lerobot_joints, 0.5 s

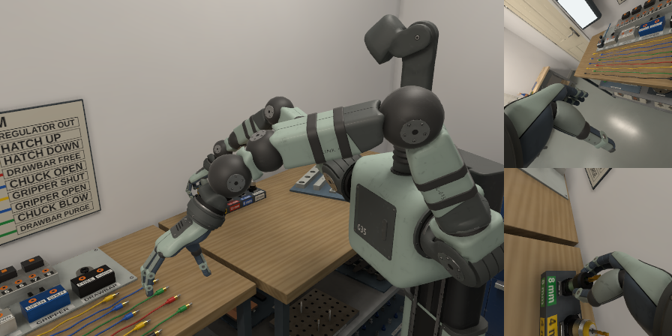R joints 153 57 -49 71 -20 -22 -37, 376 -703 947, 0 1 -100, 92 -38 -1, 26, tips 12 20 104, 20 58 105, 5 59 105, -9 34 50. L joints 153 1 31 91 31 -25 0, 570 72 1155, 0 0 -100, -100 0 0, 81, tips 13 10 103, 18 -89 104, 3 -89 105, -11 -90 102. Torso joints 742. Base. Camera 644 696 1579, -30 -89 -35, -94 33 -3
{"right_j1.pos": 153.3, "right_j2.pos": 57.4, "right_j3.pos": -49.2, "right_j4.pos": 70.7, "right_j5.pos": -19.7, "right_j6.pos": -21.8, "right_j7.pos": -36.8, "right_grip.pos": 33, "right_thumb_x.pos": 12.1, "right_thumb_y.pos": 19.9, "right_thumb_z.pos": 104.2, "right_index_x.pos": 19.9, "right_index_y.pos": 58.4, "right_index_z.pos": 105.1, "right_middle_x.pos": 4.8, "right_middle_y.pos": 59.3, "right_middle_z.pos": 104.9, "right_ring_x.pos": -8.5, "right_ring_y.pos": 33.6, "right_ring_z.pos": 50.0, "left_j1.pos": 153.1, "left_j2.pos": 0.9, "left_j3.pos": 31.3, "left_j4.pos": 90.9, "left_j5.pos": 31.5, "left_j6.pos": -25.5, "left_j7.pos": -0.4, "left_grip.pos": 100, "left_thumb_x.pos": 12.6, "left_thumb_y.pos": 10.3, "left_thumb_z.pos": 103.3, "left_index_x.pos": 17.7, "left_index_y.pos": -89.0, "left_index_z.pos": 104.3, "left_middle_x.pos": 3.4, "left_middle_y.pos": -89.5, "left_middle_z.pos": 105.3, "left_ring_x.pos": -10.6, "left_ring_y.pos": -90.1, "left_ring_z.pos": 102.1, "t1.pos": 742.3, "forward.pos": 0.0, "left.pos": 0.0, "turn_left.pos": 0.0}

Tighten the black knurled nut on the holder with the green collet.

{"right_j1.pos": 139.5, "right_j2.pos": 45.4, "right_j3.pos": -27.0, "right_j4.pos": 77.2, "right_j5.pos": 31.2, "right_j6.pos": -11.0, "right_j7.pos": 18.8, "right_grip.pos": 17, "right_thumb_x.pos": 14.1, "right_thumb_y.pos": 23.1, "right_thumb_z.pos": 103.4, "right_index_x.pos": 19.0, "right_index_y.pos": 56.7, "right_index_z.pos": 104.2, "right_middle_x.pos": 4.8, "right_middle_y.pos": 57.6, "right_middle_z.pos": 104.2, "right_ring_x.pos": -8.6, "right_ring_y.pos": 35.5, "right_ring_z.pos": 49.3, "left_j1.pos": 153.2, "left_j2.pos": 1.0, "left_j3.pos": 31.4, "left_j4.pos": 91.1, "left_j5.pos": 31.5, "left_j6.pos": -25.3, "left_j7.pos": -0.3, "left_grip.pos": 100, "left_thumb_x.pos": 12.6, "left_thumb_y.pos": 10.3, "left_thumb_z.pos": 103.3, "left_index_x.pos": 17.8, "left_index_y.pos": -89.0, "left_index_z.pos": 104.3, "left_middle_x.pos": 3.4, "left_middle_y.pos": -89.5, "left_middle_z.pos": 105.3, "left_ring_x.pos": -10.6, "left_ring_y.pos": -90.1, "left_ring_z.pos": 102.1, "t1.pos": 743.0, "forward.pos": -0.1, "left.pos": -0.1, "turn_left.pos": 0.0}
